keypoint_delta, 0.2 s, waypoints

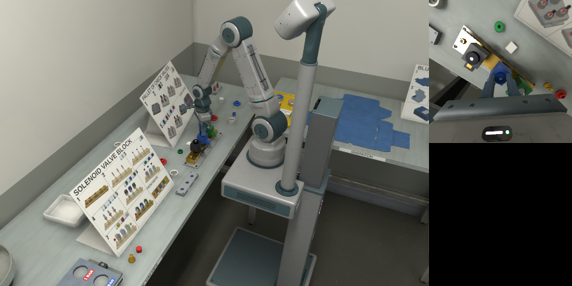R -44 1044 1484, 0 100 0, -35 0 94, 25. Base. Camera 1148, 1 60 80, 100 -1 0

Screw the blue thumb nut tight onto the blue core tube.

R499499499478500509523500490
